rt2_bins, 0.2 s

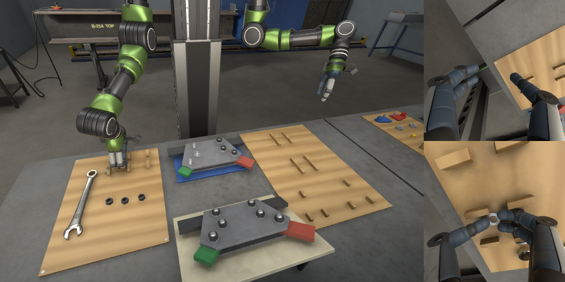R 386 -390 0, -1 0 -100, 98 -17 0, 11, tips 0 -16 128, 12 13 131, -12 12 131. L 349 452 164, -1 0 -100, 83 -56 0, 55, tips 0 37 146, 12 -35 146, -12 -36 146. Base. Camera 969 -243 537, -74 24 -63, 28 96 4

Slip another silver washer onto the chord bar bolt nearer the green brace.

0 128 127 132 128 128 128 255 128 129 127 128 128 128 128 128 128 128 128 128 128 128 128 143 128 128 128 128 128 128 128 128 128 128 128 128
